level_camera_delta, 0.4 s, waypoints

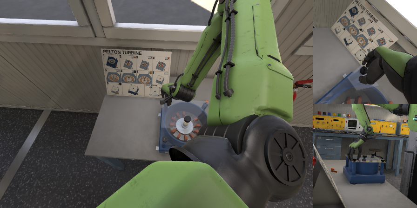R 54 582 399, 0 100 0, -30 -1 95, 39, tips 14 20 124, 24 73 125, 6 74 125, -10 40 66. Base. Head -37 57. Camera 756, 0 84 54, 100 0 0

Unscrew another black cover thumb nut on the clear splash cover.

R500500500500500500491t501505500i500495500m500495500r500500500 B500500500
